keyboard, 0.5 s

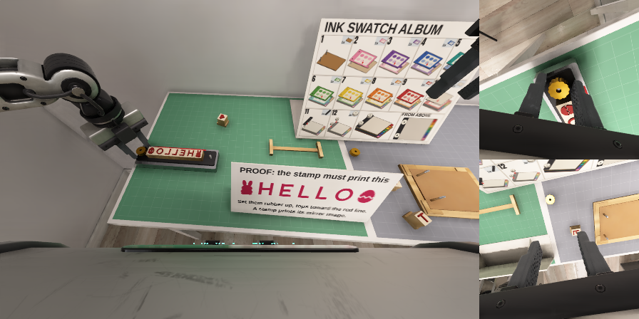R 372 175 246, 0 100 0, 100 0 -3, 47. L -281 369 256, 0 100 0, 66 0 75, 34. Base. Head 0 59. Camera 416, 0 86 52, 100 0 0

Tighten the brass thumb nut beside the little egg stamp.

L> a1 s3 q27
